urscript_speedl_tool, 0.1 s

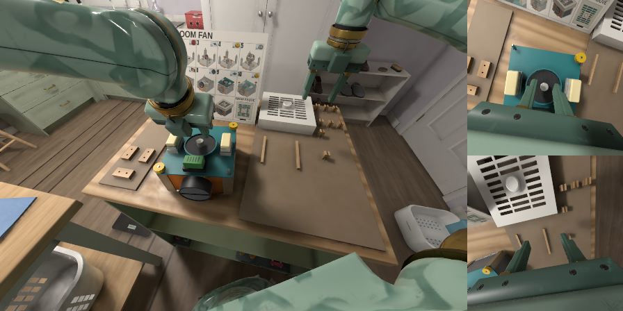R 238 227 408, 0 100 0, 98 0 -21, 60. L -88 253 285, 5 91 41, 99 0 -14, 32. Base. Head -17 50. Camera 1260, 0 77 64, 100 0 0

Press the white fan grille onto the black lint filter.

speedl(in_tool([0.000, 0.000, 0.000, 0.00, 0.00, 0.00]), a=5) # right
rq_move(116) # right
speedl(in_tool([0.027, -0.045, -0.115, -0.11, 0.00, 0.24]), a=5) # left
rq_move(165) # left
set_base([0.000, 0.000, 0.00])
set_head([0.00, 0.00])
